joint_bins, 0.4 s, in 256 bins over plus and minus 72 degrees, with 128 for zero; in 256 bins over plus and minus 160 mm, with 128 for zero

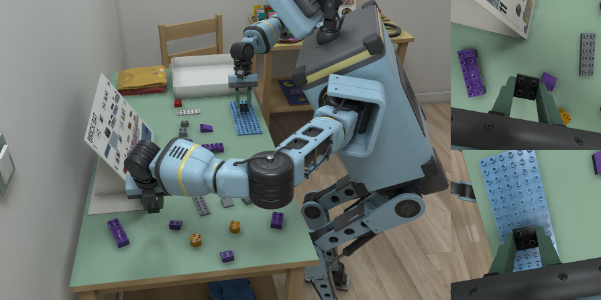R joints 128 58 -110 118 101 -64 -55, 429 -220 50, -10 29 -95, 94 33 1, 30. L joints 126 71 -99 85 -73 75 -58, 538 456 96, 11 -29 -95, -93 -36 0, 30. Torso joints 344. Base. Camera 125 1266 893, 20 -79 -57, -97 -24 -1

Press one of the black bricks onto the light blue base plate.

126 129 127 128 126 130 126 0 128 128 128 128 128 128 128 0 128 128 128 128
